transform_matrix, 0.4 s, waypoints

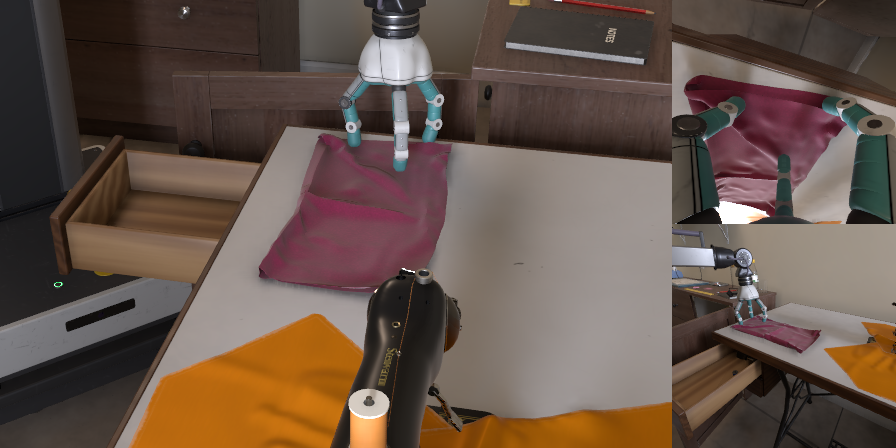R 881 237 780, 11 -6 -99, 85 52 6, 97, tips 0 -57 147, 49 28 147, -49 28 147. Camera 1883 -502 1458, -71 46 -54, 54 84 0
matrix: -0.513 0.851 0.108 0.881 0.852 0.521 -0.056 0.237 -0.104 0.063 -0.993 0.780; gripper: 0.097; thumb: 0.000 -0.057 0.147; index: 0.049 0.028 0.147; middle: -0.049 0.028 0.147

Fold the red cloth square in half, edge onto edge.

matrix: -0.518 0.848 0.112 0.881 0.849 0.526 -0.052 0.237 -0.103 0.068 -0.992 0.779; gripper: 0.098; middle: -0.049 0.029 0.147
